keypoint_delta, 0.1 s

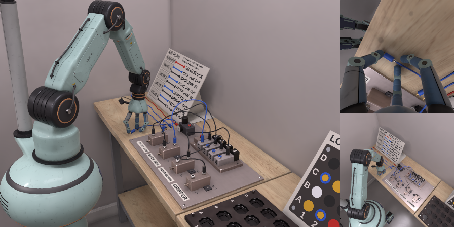R -168 747 1377, -10 99 -7, 81 12 58, 36, tips 0 -42 148, 15 8 146, -16 9 147. Camera 755, -1 44 90, 100 2 0

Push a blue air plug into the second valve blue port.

R500501500497499498504500503t500501495i500500500m496503503
